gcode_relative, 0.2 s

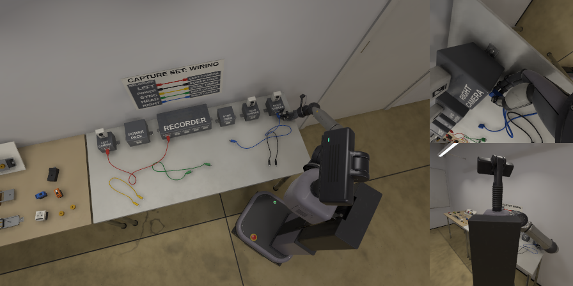R 357 -471 40, 83 56 -8, -5 -7 -100, 7, tips 11 30 104, 20 49 105, 5 50 105, -8 36 49. Base. Camera 251 407 1514, 20 -32 -93, -82 -57 1

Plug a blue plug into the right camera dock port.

G91 G1 X1.6 Y-2.6 Z0.4 A0.0 B0.0 C0.0 S0.0
M100 (thumb) 2.8 17.9 -12.0
M100 (index) -2.1 -9.3 -5.0
M100 (middle) -0.7 -9.2 -5.2
